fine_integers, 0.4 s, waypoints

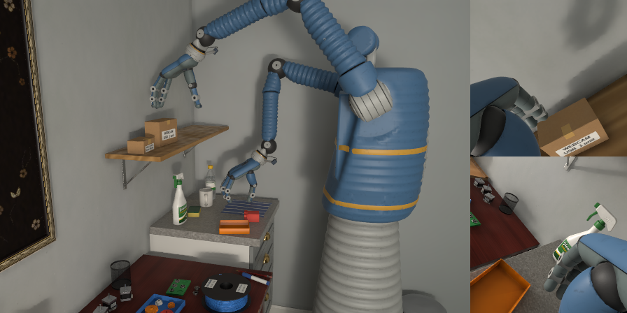R 615 -119 1004, 7 -3 -100, 90 43 5, 80, tips 26 22 198, 37 128 199, 7 128 199, -22 126 194. L 825 145 1512, 0 0 -100, -100 0 0, 154, tips 26 17 196, 37 -167 198, 7 -168 200, -22 -169 194. Camera 128 1709 1637, 26 -94 -21, -96 -27 0
61518,-11909,100399,16394,25984,211,8000,2619,2188,19767,3709,12805,19922,685,12751,19944,-2189,12601,19391,82494,14537,151188,22207,-22197,-32,15360,2642,1728,19639,3709,-16705,19850,707,-16767,19956,-2207,-16854,19367

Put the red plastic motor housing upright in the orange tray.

55697,-14671,100400,9534,26159,591,8307,2632,2044,19768,3704,12964,19918,691,12905,19936,-2187,13014,19395,82434,14460,151190,22213,-22215,-48,15360,2640,1728,19639,3711,-16705,19850,707,-16767,19956,-2208,-16854,19367
